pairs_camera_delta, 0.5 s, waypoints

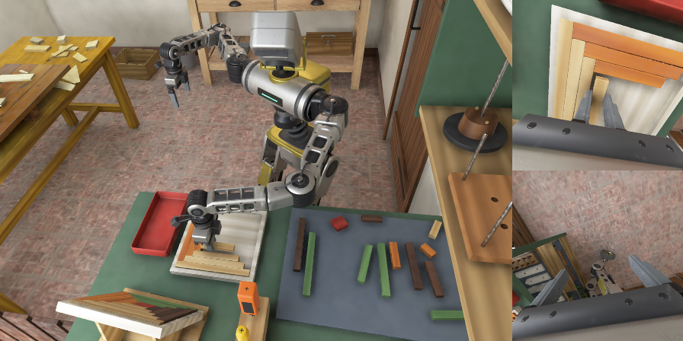R -318 -319 1550, 8 68 72, 27 -72 65, 110. L -145 235 1166, 8 69 72, 17 -72 67, 21. Base. Camera 1049, -8 -69 -72

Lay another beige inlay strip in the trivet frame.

R: position x=+1 y=-1 z=+0 | L: position x=+1 y=+11 z=+6 rotation rx=+0.0 ry=+0.9 rz=+0.7 grip=-9 | base forward=+0 left=+0 turn_left=+0.0
